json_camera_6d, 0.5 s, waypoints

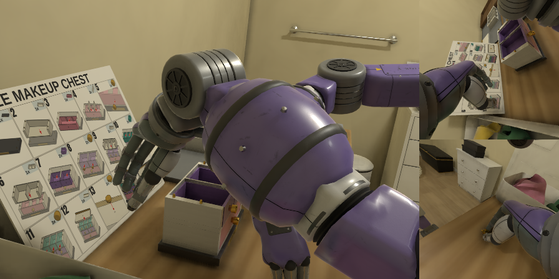R 133 233 637, 17 93 33, 6 33 -94, 2, tips 15 35 124, 16 59 126, 7 44 64, -10 42 56. L -104 76 588, -49 84 22, 15 33 -93, 30, tips 15 -24 124, 21 -69 125, 4 -69 125, -13 -70 122. Base. Camera 426, 9 -94 -32
{"right": {"position": [0.133, 0.233, 0.637], "rotation": [0.984, -0.180, -0.005, 0.056, 0.329, -0.943], "gripper": 0.002, "thumb": [0.015, 0.035, 0.124], "index": [0.016, 0.059, 0.126], "middle": [0.007, 0.044, 0.064], "ring": [-0.010, 0.042, 0.056]}, "left": {"position": [-0.104, 0.076, 0.588], "rotation": [0.858, 0.427, 0.284, 0.146, 0.328, -0.933], "gripper": 0.030, "thumb": [0.015, -0.024, 0.124], "index": [0.021, -0.069, 0.125], "middle": [0.004, -0.069, 0.125], "ring": [-0.013, -0.070, 0.122]}, "base": [0.000, 0.000, 0.000]}

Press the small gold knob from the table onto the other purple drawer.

{"right": {"position": [0.134, 0.226, 0.634], "rotation": [0.984, -0.180, -0.004, 0.056, 0.329, -0.943], "gripper": 0.000, "thumb": [0.016, 0.047, 0.120], "index": [0.018, 0.046, 0.121], "middle": [0.007, 0.045, 0.063], "ring": [-0.011, 0.043, 0.056]}, "left": {"position": [-0.104, 0.076, 0.587], "rotation": [0.858, 0.427, 0.284, 0.146, 0.327, -0.934], "gripper": 0.030, "thumb": [0.015, -0.025, 0.124], "index": [0.021, -0.069, 0.125], "middle": [0.004, -0.069, 0.125], "ring": [-0.013, -0.070, 0.122]}, "base": [0.000, 0.000, 0.000]}
